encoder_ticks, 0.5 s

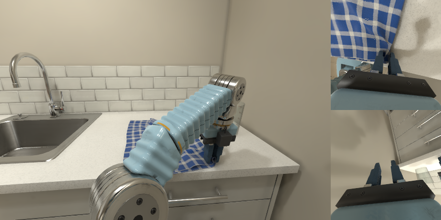R joints -37 10 35 83 -23 69 16, 306 139 990, 37 53 -76, -82 58 0, 30. L joints 24 -29 -2 89 -28 106 -122, 160 467 929, -2 14 -99, 99 10 0, 18. Torso joints 253. Camera -21 94 1203, 9 95 -29, 100 -9 0
1632,2162,2451,2991,1784,2834,2231,30,2324,1716,2023,3056,1733,3256,665,18,253

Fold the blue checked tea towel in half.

1632,2162,2451,2991,1784,2834,2231,30,2322,1731,2029,3007,1730,3285,656,30,253
